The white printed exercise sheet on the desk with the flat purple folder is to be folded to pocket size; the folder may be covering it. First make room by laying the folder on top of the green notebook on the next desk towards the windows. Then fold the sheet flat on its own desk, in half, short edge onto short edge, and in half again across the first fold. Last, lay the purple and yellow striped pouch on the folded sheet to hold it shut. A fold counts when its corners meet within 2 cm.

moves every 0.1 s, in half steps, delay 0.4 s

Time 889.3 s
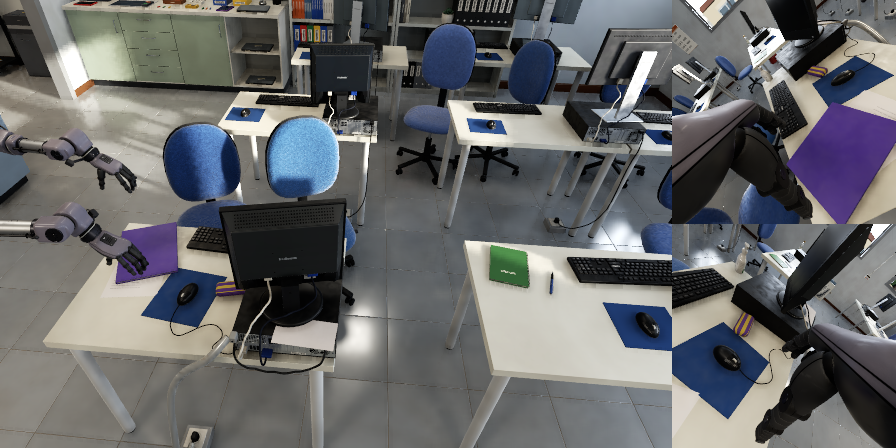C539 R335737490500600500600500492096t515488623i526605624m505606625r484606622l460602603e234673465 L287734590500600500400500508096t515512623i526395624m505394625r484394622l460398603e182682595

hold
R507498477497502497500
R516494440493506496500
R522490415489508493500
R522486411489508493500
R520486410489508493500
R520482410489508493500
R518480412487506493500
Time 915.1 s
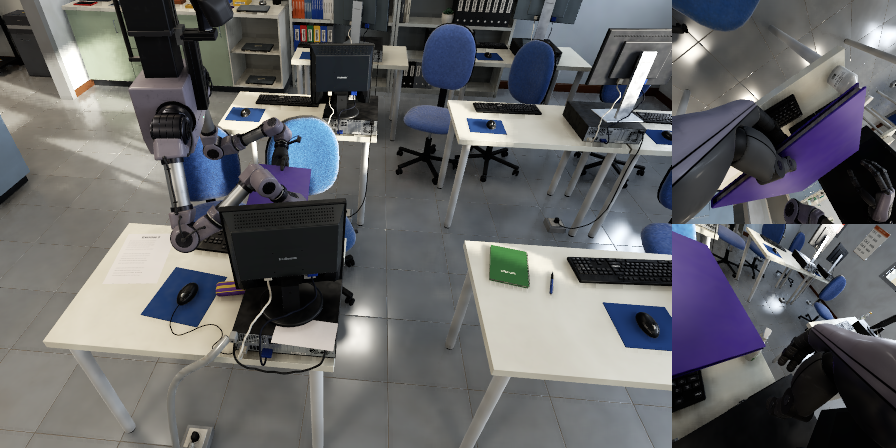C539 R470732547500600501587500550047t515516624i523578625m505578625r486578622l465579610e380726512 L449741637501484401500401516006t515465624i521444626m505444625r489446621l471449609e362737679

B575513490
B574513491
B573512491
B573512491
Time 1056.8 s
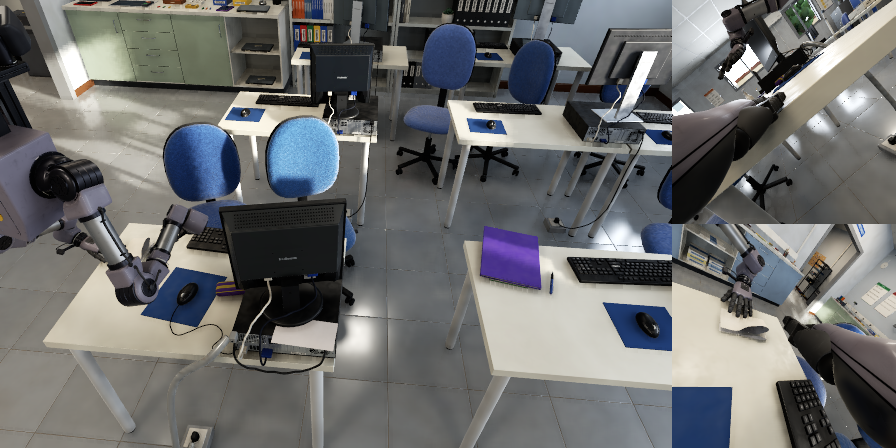C539 R353772555487598512429482568027t555604574i530639602m505653602r480645597l456622585e358730457 L263817568543590490413544522030t556396574i530357597m505347602r480356598l456380588e210737518

Ri500500499
Ri500503496
hold
Lm500508509
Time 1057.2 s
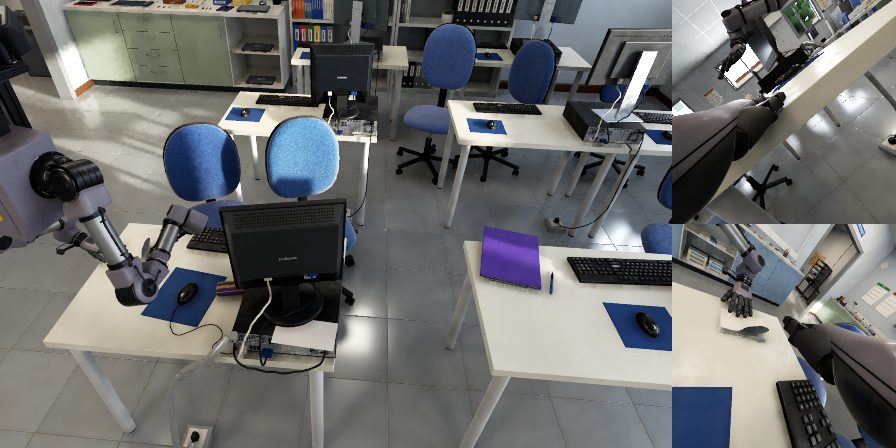C539 R353772555487598512429482568028t555604574i530641600m505653602r480645597l456622585e358730457 L263817568543590490413544522030t556396574i530357597m505347602r480356598l456380588e210737518

R498500500
hold
Rt512491506i500498502m500497503r500499500
Rt523465523i498486513m500486513r501495505l500498502
Rt512435540i497479517m500470520r502482515l501494507 Lm500508508
Rt475414544i497472517m500468516r503475518l503487513
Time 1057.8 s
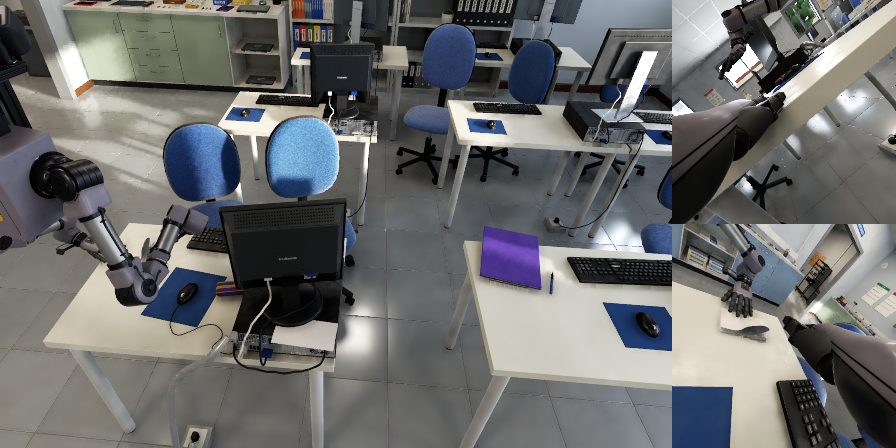C539 R353772555487598512429482568028t555604574i530640601m505653602r480645597l456622585e358730457 L263817568543590490413544522030t556396574i530357597m505346602r480355597l456380588e210737518

Rt445418528i498479511m500469510r503471517l503485513
Rt448446510m500481504r502480509l503486511 Li500502503
Rt473473498r501488505
Rt487490498
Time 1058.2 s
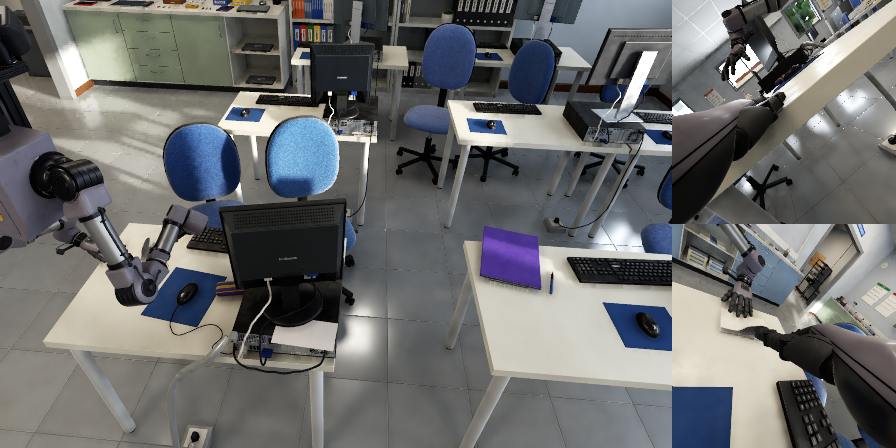C539 R353772555487598512429482568054t575558605i528622616m505631619r481633608l457618590e358730457 L263817568543590490413544522030t556396574i530357597m505347602r480355597l456380588e210737518

hold
Rr500499500 Lr501504506
Rt498499500 Li500503502
hold
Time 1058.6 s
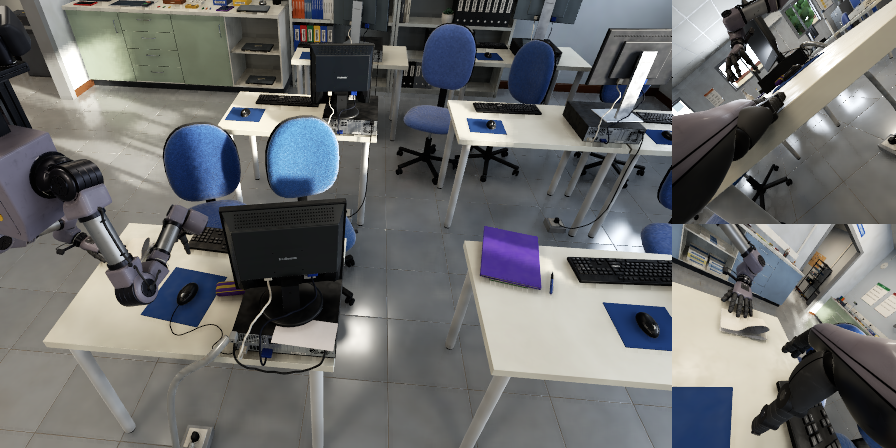C539 R353772555487598512429482568096t521490624i526604625m505607625r484608621l460603603e358730457 L263817568543590490413544522030t556396574i530357597m505346602r480355597l456380588e210737518

Lm500509508r501504505
hold
hold
Lr501504504
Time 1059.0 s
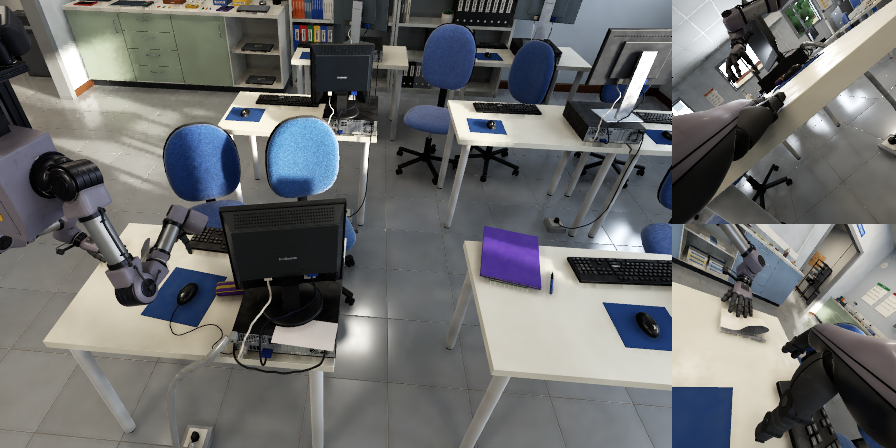C539 R353772555487598512429482568096t515488623i526604625m505606625r484606622l460602603e358730457 L262817568543590490413544522030t556396574i530357597m505346602r480355598l456380588e210737518

Li500502502m500508509
L498510498r501504504
L500510498r501505504 B499501500
L504510499i500501502r501505503 B499503499
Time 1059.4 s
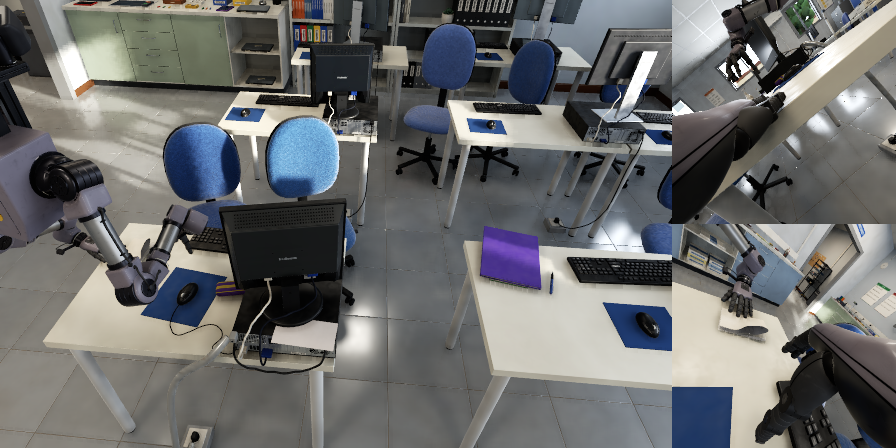C539 R353772555487598512429482568096t515488623i526604625m505606625r484606621l460602603e358730457 L262817568543590490413544522029t556396574i530357597m505347601r480355598l456380588e210737518

L507512497i500501502 B498504499
L511512498r500503500 B497506499
L513510499500498508500r500502501 B496507499
L512510501r501504503 B496508499
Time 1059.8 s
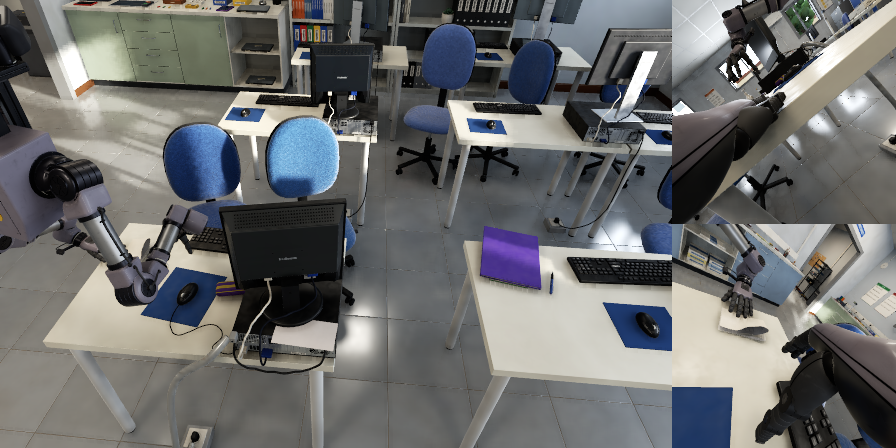C539 R353772555487598512429482568096t515488623i526604625m505606625r484606621l460602603e357730457 L263817568543590491413544522029t556396574i530358597m505347603r480356599l456380588e210737518

L516510502r501504504 B495509499
L520508503r501505505 B494510499
L520508503500498508500r501504505 B494511498
L522508503 B493512498
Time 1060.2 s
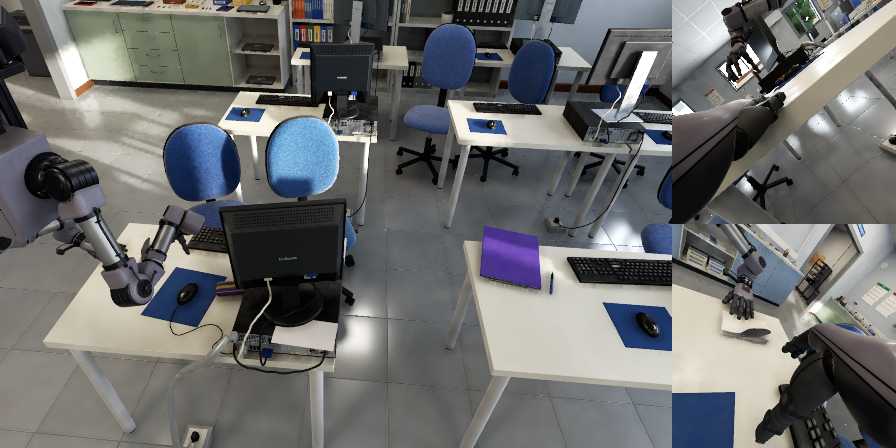C539 R350772554487598512429482568096t515488623i526604625m505606625r484606621l460602603e355730456 L263817568543590491413544522030t556396574i530357597m505346602r480356596l456380588e210738518

L524510503r501504506 B493513498
L526510502 B493513498
L526508504500498508500 B493514498
L528508502r500503504 B492515498
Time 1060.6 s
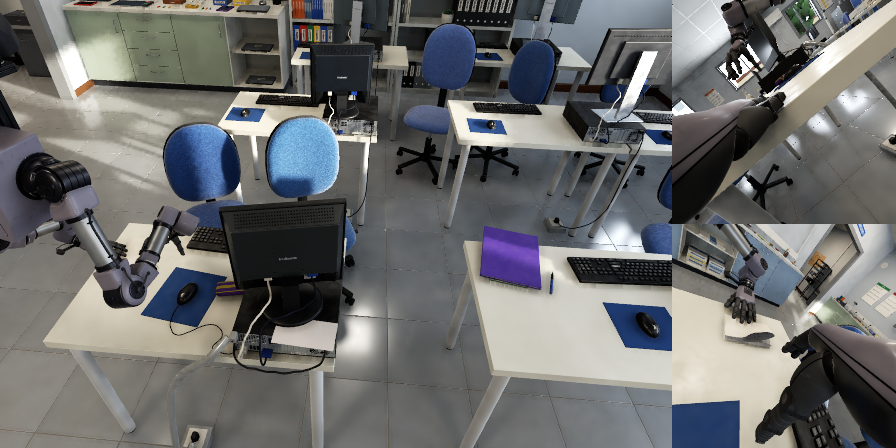C539 R346772553487598513429482568096t515488623i526604625m505606625r484606621l460602603e350730455 L263817568543590491413544522030t556396574i530357597m505346602r480356597l456380588e208738518

L530510505 B492515498
L528510504i500502503m500509509 B492515497
L528508504500498508500 B492514497
L528508504 B492514498
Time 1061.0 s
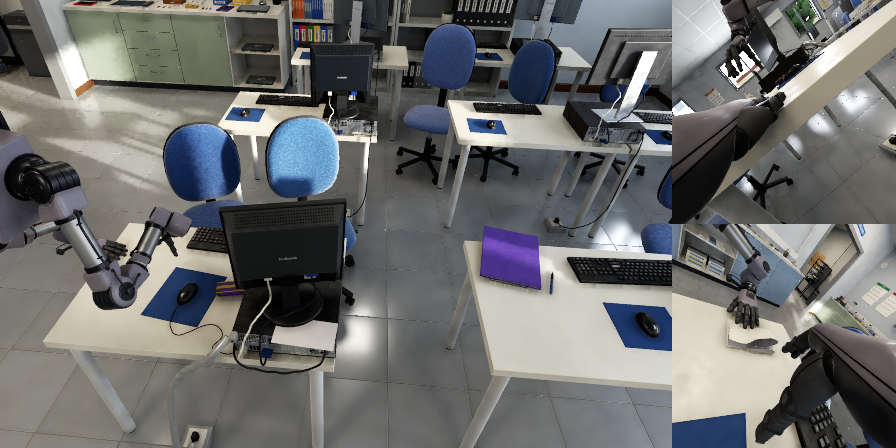C539 R339772551487598513430482569096t515488623i526604625m505606625r484606621l460602603e343730453 L262817568543590491413544522030t556396574i530357597m505346602r480356598l456380588e207738518

L528510502i500501501 B492514498
L526510504 B492513498
L524510503i500501500 B493513498
L524510501500498508500 B493513498
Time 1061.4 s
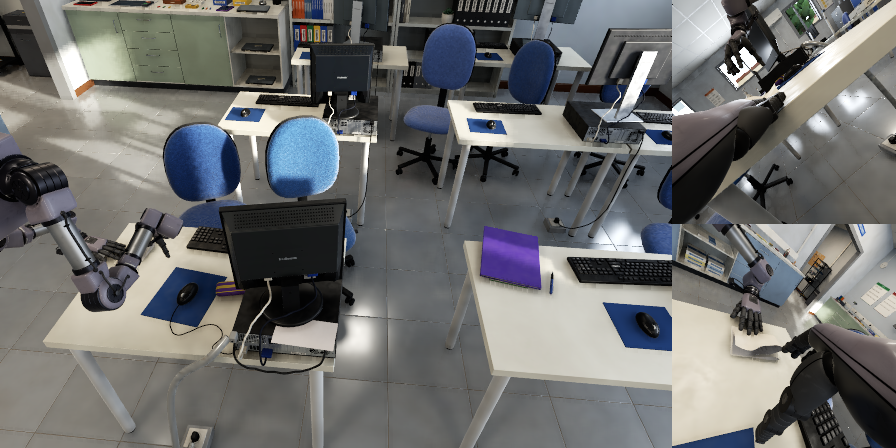C539 R332772549487598513430482569096t515488623i526604625m505606625r484606621l460602603e336730451 L262817568543590491413544522030t556396574i530357597m505347602r480355598l456380588e205738518

L522510501 B494512498
L520510503 B494510498
L518510502i500500499r501503503 B495509499
L514510501i500500499 B496508499
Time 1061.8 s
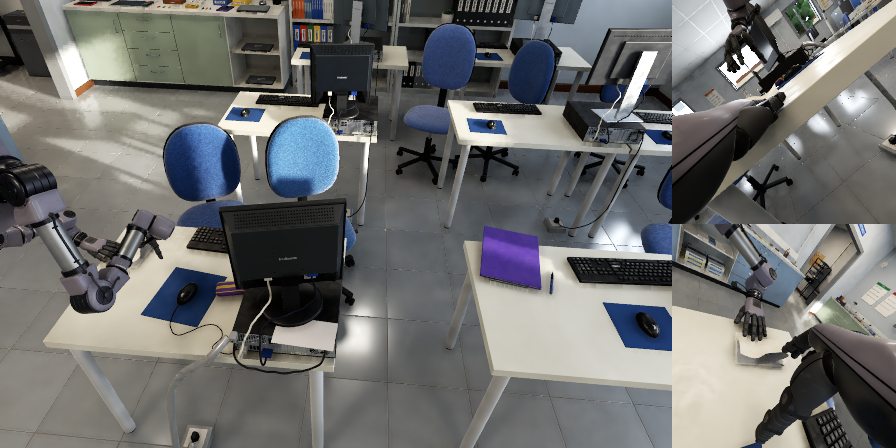C539 R326772547487598513431482570096t515488623i526604625m505606625r484606621l460602603e329730449 L262817568543590490413544522030t556396574i530357598m505347602r480356598l456380588e203738519

L512510501500498508500i500500498 B496507499
L508510500i500499497 B497506499
L506510499i500498495 B497505499
L504510501i500497494 B498503500
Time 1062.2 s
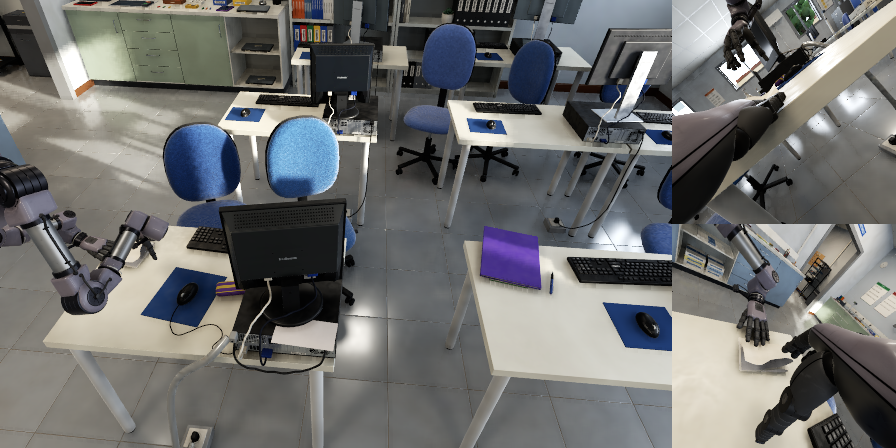C539 R322772546487598513431482570096t515488623i526604625m505606625r484606621l460602603e324730448 L262817568543590490413544522030t556396574i530357598m505347602r480356598l456380588e201738520

Li500497494
Li500501501
Li500501503
Li500502504
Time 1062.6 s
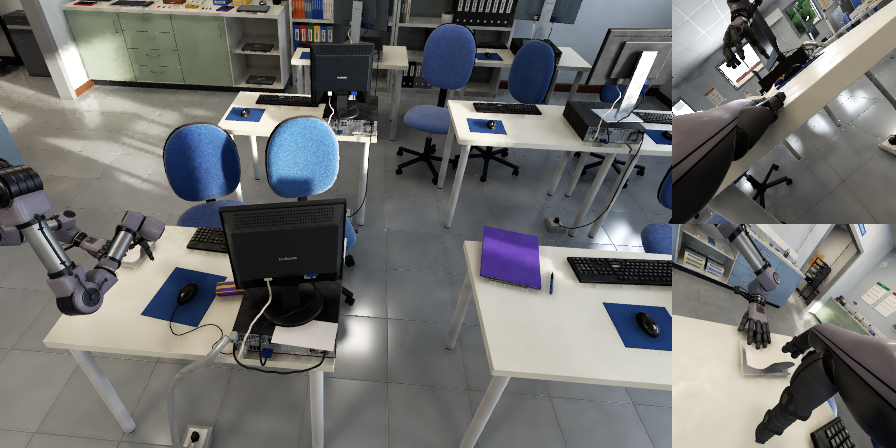C539 R319772546487598513431482570096t515488623i526604625m505606625r484606621l460602603e321730447 L262817568543590490413544522030t556396574i530356596m505346602r480355597l456379587e200737520

Li500502503
Lr501503504
Lm500510510
hold
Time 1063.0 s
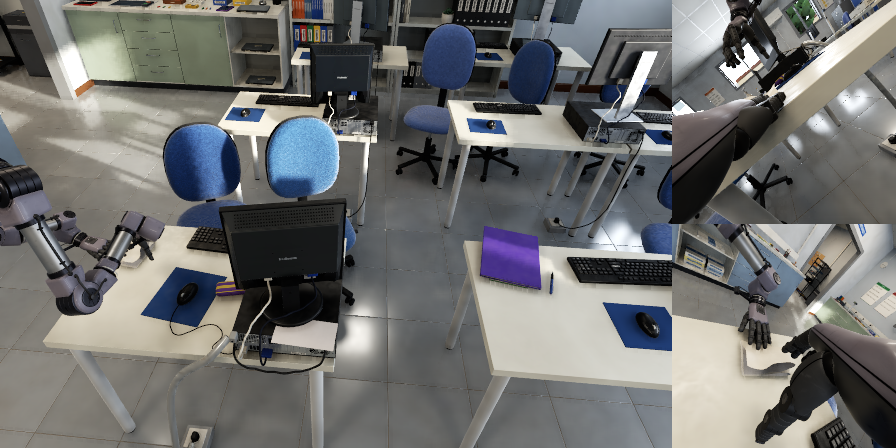C539 R319772546487598513431482570096t515488623i526604625m505606625r484606621l460602603e320730447 L262817568543590491413544522031t556396574i531355594m505346601r480355597l456379587e200737520

Lr501504504l499497496
Ll500498498
Li500501501l500498498
L500500500500500500500l500498497
R523502491498506498500t500503501i500497500m500496500r500496500l501498501 Li500501502r501503505
R561504475497516495500t500507501i499493500m500493500r501492500l501495503 Li500500501
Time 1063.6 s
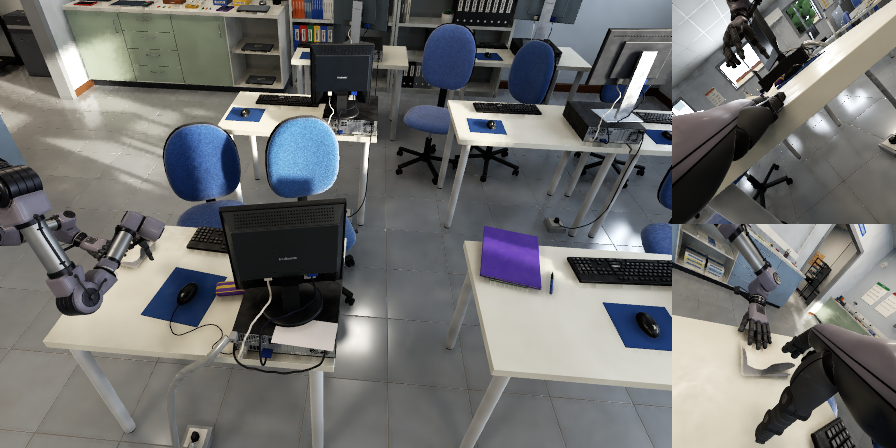C539 R319772546487598513431482570096t515488623i526604625m505606625r484606621l460602603e320730447 L262817568543590491413544522030t556396574i530356596m505346602r480355597l456378586e200737520

R592506464494524492500t500509501i499491500m500490500r501490500l502493503 Li500499500r500501502l500499498
R599508461494526490500i499492499m500489500r500495500l501494503 Lm500506506r500501501l500499498
R599508463494526490500t500505500i500499499m500495500r500495500l501494503 Lr500500499
R597508463495524493500t500505500i500498500m500496500r500495500 Li500500499m500505505l500499498
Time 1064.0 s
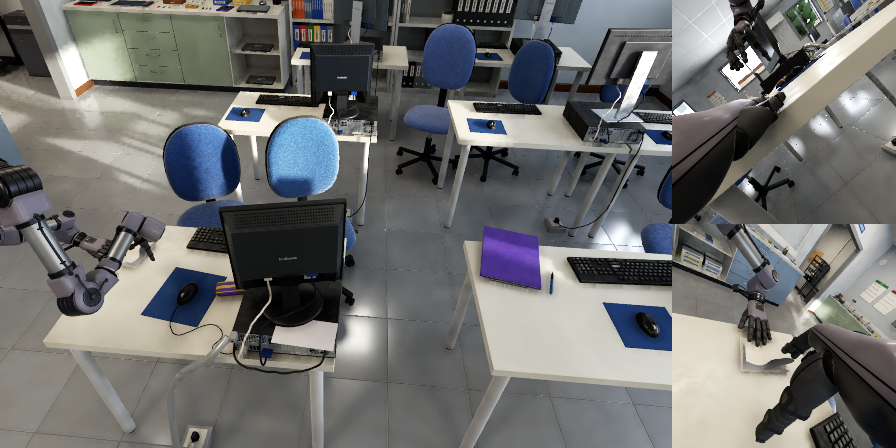C539 R321772545488598513432483571096t515488623i526602625m505605625r484605622l460601604e322729446 L262817569545589491414546522028t556396574i530357597m505349604r480357600l456378585e200737521

R597508461496524491500t500508501i500496500 Lm500505505l499498497
R597508461494526490500t500502500i500498500r500499500l500501500 Li500501500m500504504r500498498
R599508461494526490500r500499500l500500501 Lr500498497
R596508465494524490500 Li500500499m500503503r500497496
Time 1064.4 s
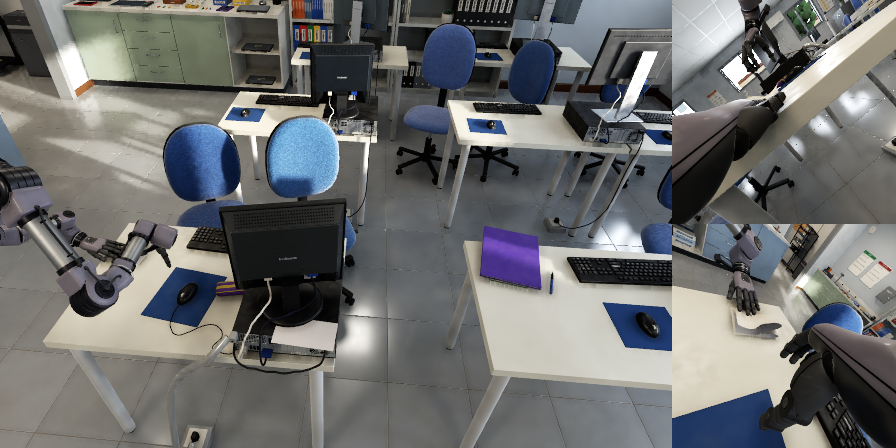C539 R344774537497600509448491585080t515498624i525593625m505593625r485595621l462593608e342714436 L263817569545589491414546522028t556396574i530357598m505349604r480358601l456379587e200737521

R597508463494526490500i500501500 Li500500499
R599508463494526490500l500499500 Li500500498m500502502r500497495
R599508463494526490500l500498501 Li500499497r500497495
R597508463494526490500 Li500499496m500502502r500497494
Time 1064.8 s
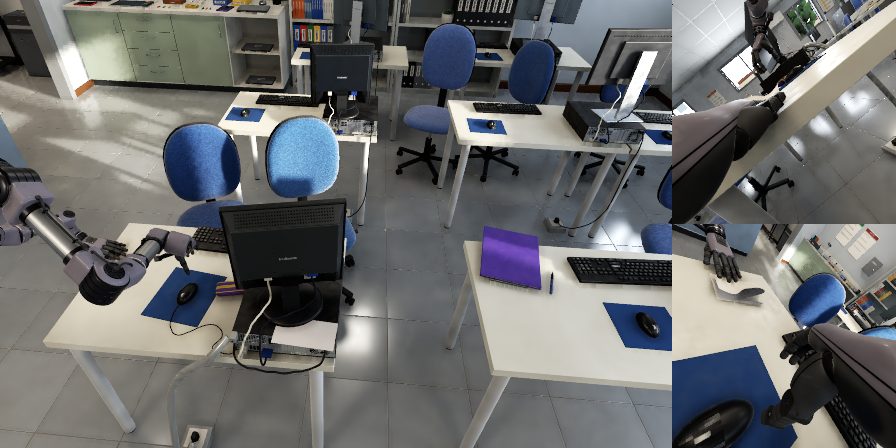C539 R366776528505600505464497593074t515502624i525591625m505592625r485592621l463591608e356696432 L263817568545589490414546522028t556396574i530359600m505349604r480357600l456379587e200737521

R577508470494520492500 Li500499496m500501502r500496492
R536504486l500502499 Li501496492r500497496
R507502497 Li500497494m500502502r500501502
L498502500i500499500m500502502r500502504
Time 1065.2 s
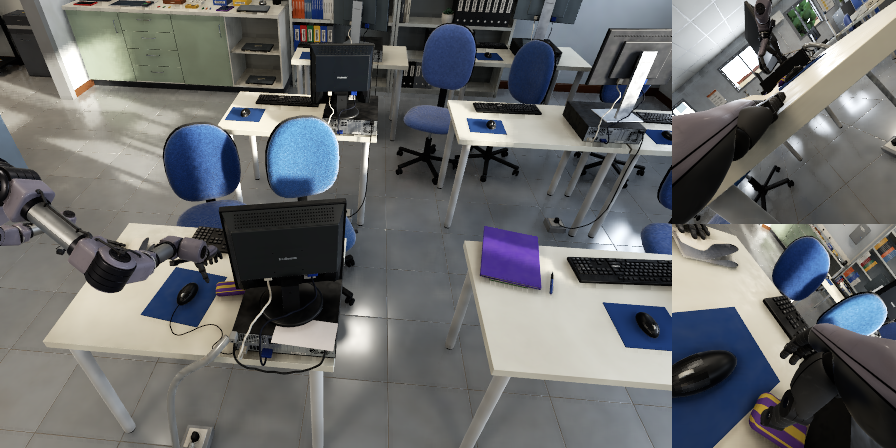C539 R388777521511599499483503599075t515501624i525591625m505592625r485592621l463590609e363685434 L263817568544589490414545522028t556396574i530358599m505348604r480356599l456379587e200737521

R500500500500500498500l500499501 Li500499500r500503504
Li500502505m500503503
Rl500499501 Li500502503
Rl500501500 Li500502503
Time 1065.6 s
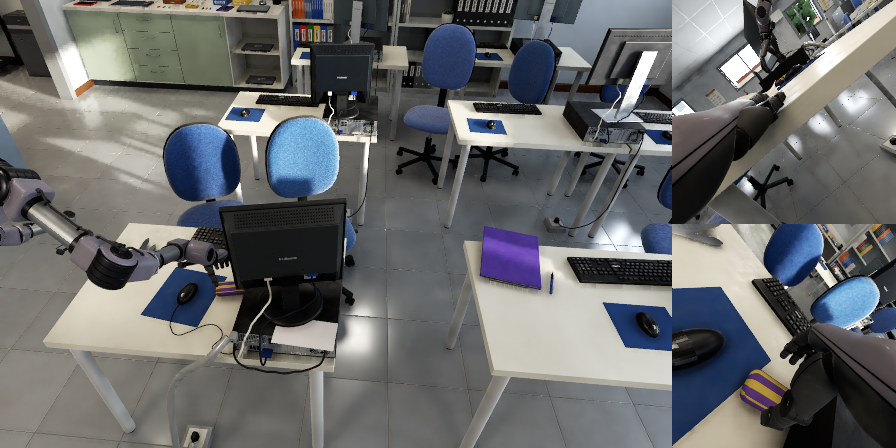C539 R395778518514599496490505599075t515501624i525591625m505592625r485592621l463591608e364684434 L262817568544590490413545522031t556396574i531355592m505346602r480353595l456379587e200737521

R512522501500498500500 Li500501501
R534558506498496500500 L500506500
R534576512500494500500 L498508500
R520570513
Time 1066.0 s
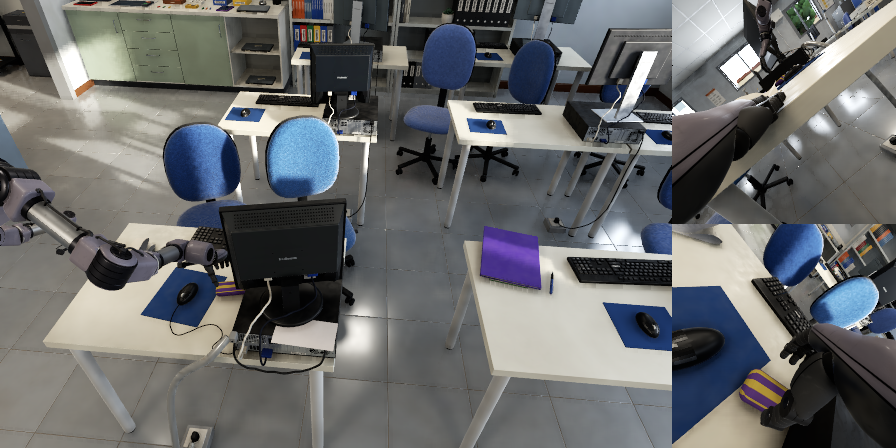C539 R396778518515599496490505599075t515501624i525591625m505592625r485592621l463590609e364684434 L262817568543590491413544522030t556396574i530357596m505346602r480355597l456379587e200737520

R511560505500498500500 Lr500501501
R502554500 Li500501502m500504505r500502501
R500538500
Lm500505505
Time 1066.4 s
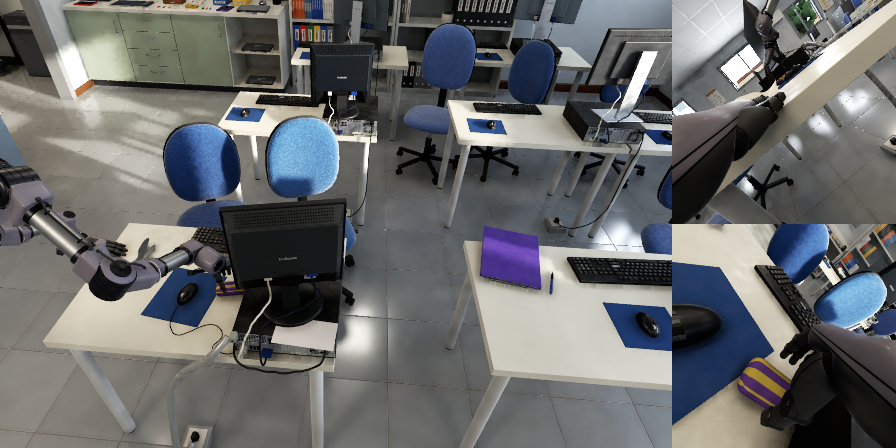C539 R401790520514599497487505599075t515501624i525591625m505592625r485592621l463591608e357700439 L262818568544589491413545522031t556396574i530356596m505346601r480354597l456379587e200737521

Lr500501502
Li500502502m500505505r500501502
L498506500
Lm500505506
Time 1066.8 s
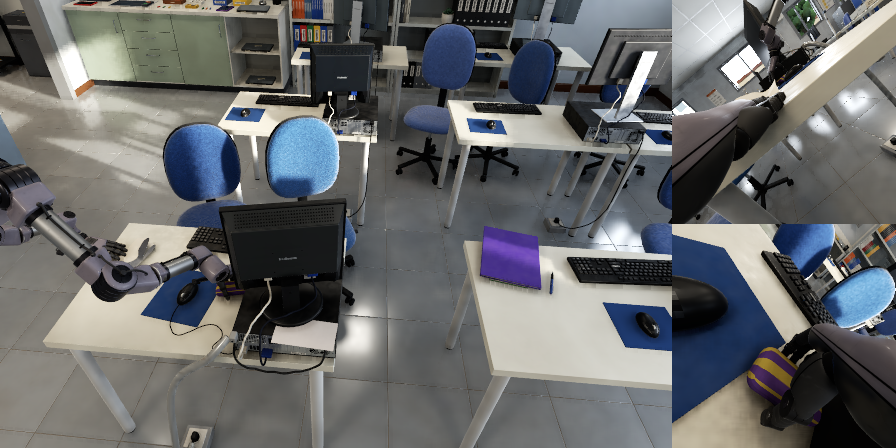C539 R402799520514599497486505599075t515501624i525591625m505592625r485592621l463591608e351711447 L262818568544589491413545522031t556396574i530356596m505345601r480355597l456379587e200737521

Ll500499498
Rt500504500i500496500m500496500r500496500l500498501 Ll500498497
Rt500507500i499493500m500493500r501493500l501495501 Li500502503r500502502l500498498
Rt500510500i499490500m500490500r501490500l502492501 Lm500506506l499497497
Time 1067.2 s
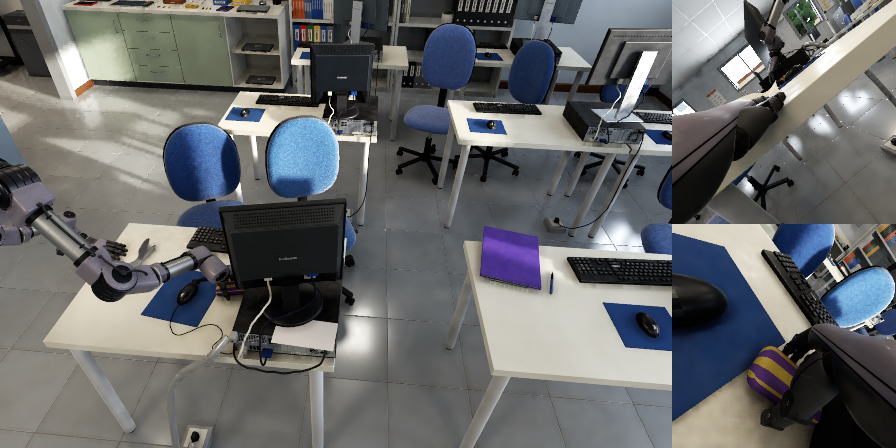C539 R402799520514599497486505599075t515501624i525591625m505592625r485592621l463591608e351711447 L263818568544589490414545522030t556396574i530356596m505346601r480355597l456379587e200737521

Rt500511500i499489500m500489500r501489500l502491500 Ll500498498
Rt500511500i499489500m500489500r501489500l501493499 Ll500498497
Rt500511500i499489500m500489500r501489500
Rt500510500i499488500m500488500r501488500l501495499 Li500502502m500506506l500500499
Rt500500499i499495500m500495500r501494500l501493500 Lr500501502l500501502
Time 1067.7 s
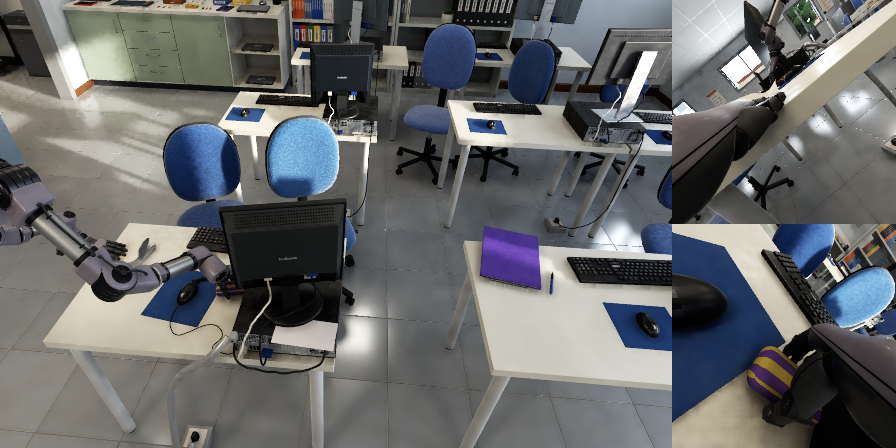C539 R402799520514599497486505599062t515508624i524585625m505585625r486585621l464584611e351711447 L262818568545589490414546522030t556396574i530356597m505346601r480355597l456378586e200737521

Rt500508499i500496499r500495500l502492500 Li500502501
Rt501517497i499493498m500497498r500495500l501493500 Lm500506507
Rt501523497i499491498m500495498
Li500502502l500499499
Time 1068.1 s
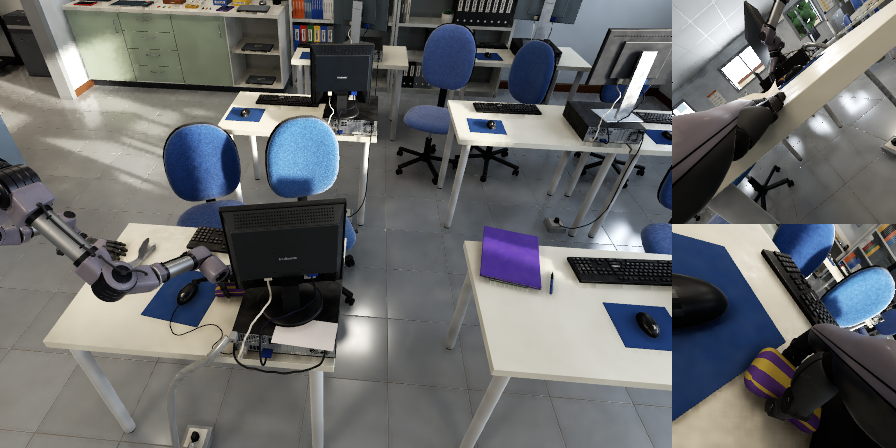C539 R402799520514599497486505599044t515514625i523573626m505573626r487573622l466576610e351711447 L263817568545589490414546522030t556396574i530356597m505347601r480356597l455377583e200737521

Rt500517497i499492498m500495499r500495499l500498500
Rt500515497i499492498m500495499r500494499l501497500 Lr500502502
Rt500515497i499492498m500494499
Ri499492499r500494499 Ll500500499
